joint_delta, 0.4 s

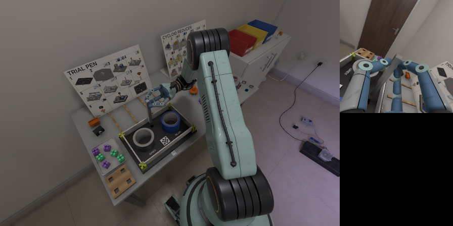R joints 31 48 95 64 108 -67, 427 -29 217, 0 100 -1, 100 0 2, 10, tips 0 -20 146, 6 7 143, -7 7 143. Torso joints 270. Base. Camera 30 163 710, 47 -38 -80, -63 -78 0

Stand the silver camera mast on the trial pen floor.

R499548482497494477490t500513494i495492496m506493496 B500500500
